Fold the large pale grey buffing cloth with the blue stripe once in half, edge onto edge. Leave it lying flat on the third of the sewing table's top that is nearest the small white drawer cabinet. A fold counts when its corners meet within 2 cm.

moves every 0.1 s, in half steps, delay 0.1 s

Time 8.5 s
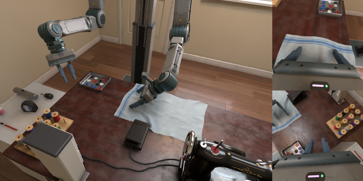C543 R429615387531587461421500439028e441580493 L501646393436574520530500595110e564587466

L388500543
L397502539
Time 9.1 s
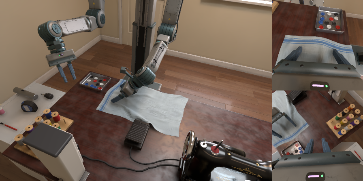C543 R429615387531587461421500439028e441580493 L478646401436574520530500595110e547588473

L478502510
hold
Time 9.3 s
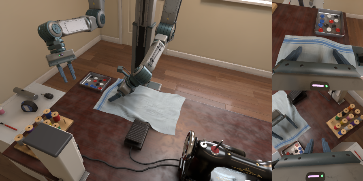C543 R429615387531587461421500439028e441580493 L475646402436574520530500595110e544588474

hold
hold
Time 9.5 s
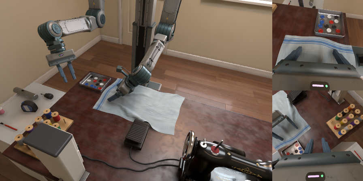C543 R429615387531587461421500439028e441580493 L475646402436574520530500595110e543588474

L509482496
L522464485499498498500
L547450467499492496500
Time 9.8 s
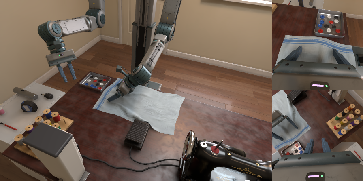C543 R429615387531587461421500439028e441580493 L475646403436574520530500595110e543588474

L571444451500484494460
L594450438501476491460
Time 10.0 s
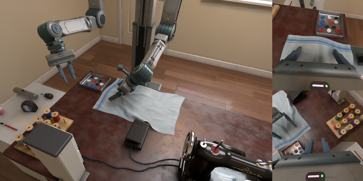C543 R429615386531587461421500439028e441580493 L477643400436575519529500596110e545588474

L606456431502472489460
L613464427501468487500
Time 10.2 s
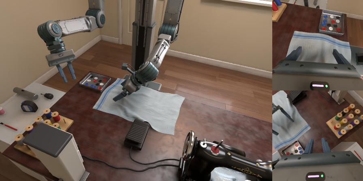C543 R429615387531587461421500439028e441580493 L484639396437576516523499597110e550588472

L614466424501466487460
L615470421499466485460
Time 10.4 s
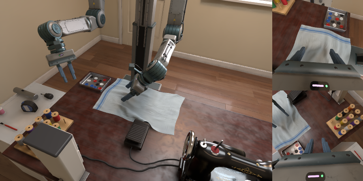C543 R429615387531587461421500439028e441580493 L493636390439578511515498599076e557588470

L617476421499466485460
L616484417499468485460
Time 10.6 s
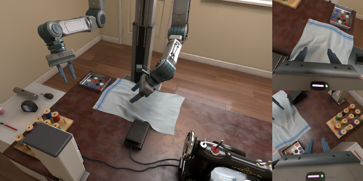C543 R429615386531587461421500439028e441580493 L502634384441580505506497600070e563587467

R503500501 L615494415501468487460
R512514498497498499500 L614502411501468487468
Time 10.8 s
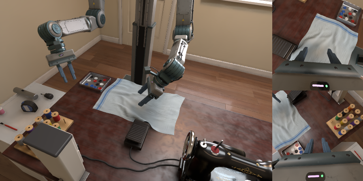C543 R429615386531587461421500439028e441580493 L511632378444583500496497600060e569586464

R523532493494496496500 L614506411501468487500
R538554488490494491500 L611508410499470487500
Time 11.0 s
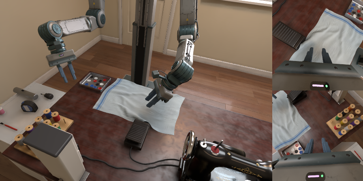C543 R430616386531587460421500438028e441580493 L520632371447585496488497599030e574583460

R549570483488494490500 L610510413499470487500
R555578481487492488500 L601512418499472487500
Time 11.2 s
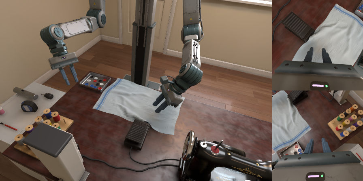C543 R432619385533585459422500437028e442580494 L529633363450586492479497598030e578581456

R555576481487492488500 L593516424499474487500
R551570482488494490500 L579520433500478489500
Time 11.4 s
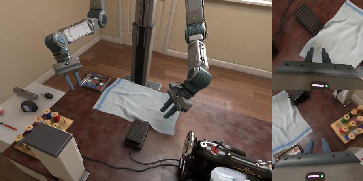C543 R437626384536583457423500436028e444581494 L538634357454588488472498596028e581578452

R546560485488494492500 L564524443499480492500
R538548488491496493500 L551524455500484494500
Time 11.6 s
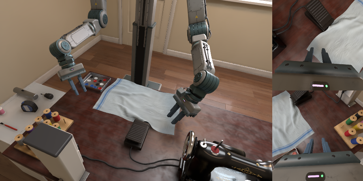C543 R441632382540580455425501434028e445580494 L545636351457589486465499594028e582576448

R531536490493496494500 L538520466500488494500
R519520495 L524512480
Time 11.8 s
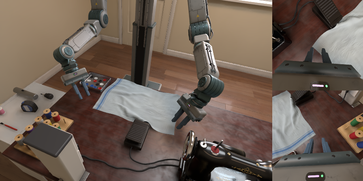C543 R444636381542578454426500433028e445580493 L549638347460590484461499592028e582574445

R510510498
L504500499
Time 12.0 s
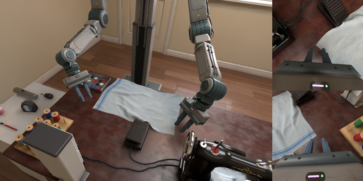C543 R447639380544577453426500432028e446580492 L552640344461591483459499591028e582572443

L500496500
hold
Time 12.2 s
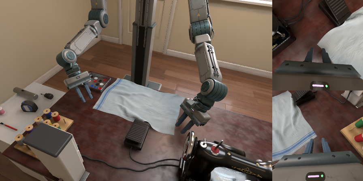C543 R447639380544577453427501432028e446580492 L552641344462591483458500591028e581572442

hold
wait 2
R499494503
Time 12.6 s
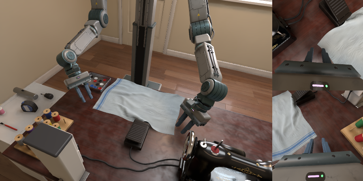C543 R447639380544577453427501432028e446580492 L552641343462591483458500591028e581572442

R500494504 L498498501
hold
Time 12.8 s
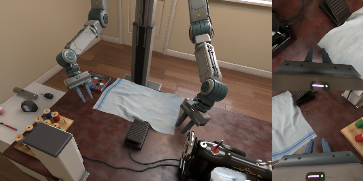C543 R447639380544577453427500432028e446580492 L552641343462591483458500591028e581572442

R500496504
L499496503
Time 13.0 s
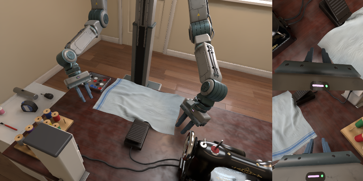C543 R447639380544577453427501432028e446580492 L552641343462591483458500591028e581572442

hold
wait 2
R510504494497500499500 L487502499
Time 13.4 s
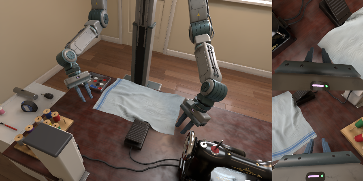C543 R447639380544577453427501432028e446580492 L552641343462591483458500591028e581572442

R524512484 L473508496
R536520476497498499500 L461514494
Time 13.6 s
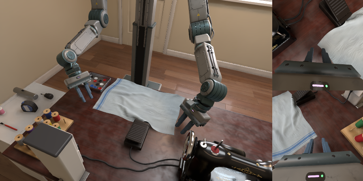C543 R448639380544576453427500432028e446580492 L552641343462591483458500591028e581572442

R537524475497498499500 L461518494498498501500
R531526481 L466522496
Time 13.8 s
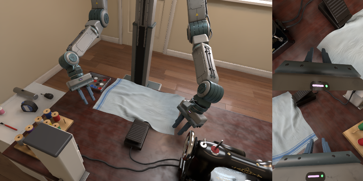C543 R451641377545576452427500432028e447579490 L548642342462591483458500591028e578572440

R522526490 L474522499
R514518497
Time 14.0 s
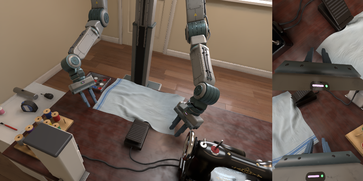C543 R453644375545575452427500431028e447577488 L546645342462591482458500591028e576572440

L493506503
hold
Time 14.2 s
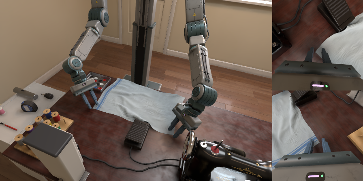C543 R454646375545575452427500431028e448576487 L545646342462590482457500590028e574571439

hold
L499498503
hold
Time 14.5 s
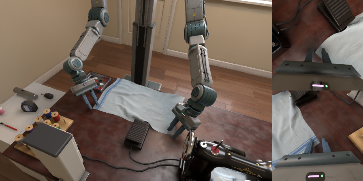C543 R455646375545575452427500431028e448576486 L545646342462591482457500590028e574571439

hold
R499498503 L499498503
R499500503 L499500503
L499504503
